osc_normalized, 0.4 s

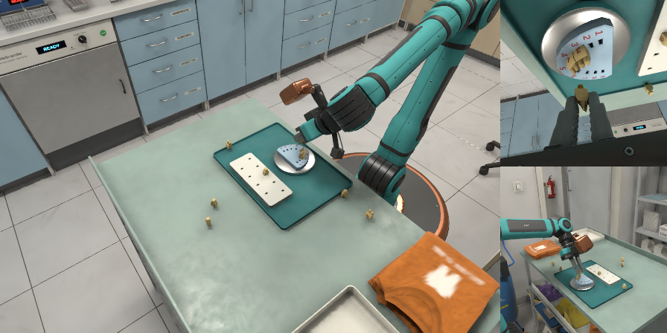R 405 -142 95, -7 -61 -79, 99 -12 1, 14. Camera 1004 286 732, -47 -50 -72, -72 69 -1

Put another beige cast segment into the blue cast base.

[-0.005, 0.000, -0.020, 0.000, 0.000, 0.000, 0.99]
